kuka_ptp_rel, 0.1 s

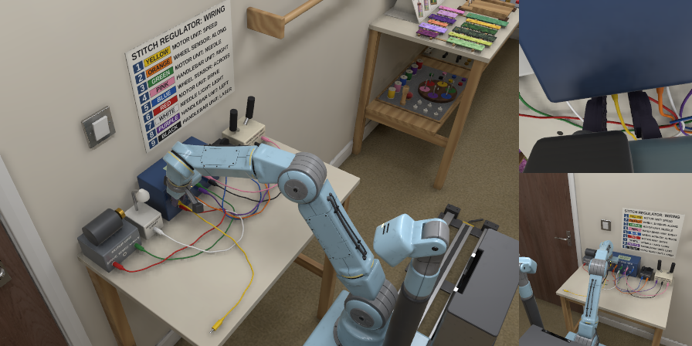R joints -3 28 13 77 -31 71 -2, 650 106 934, 28 0 -96, 0 -100 0, 20. Torso joints 311. Base. Camera -134 749 1939, 44 -59 -67, -80 -59 -1

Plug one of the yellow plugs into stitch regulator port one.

GRIP(26.4)
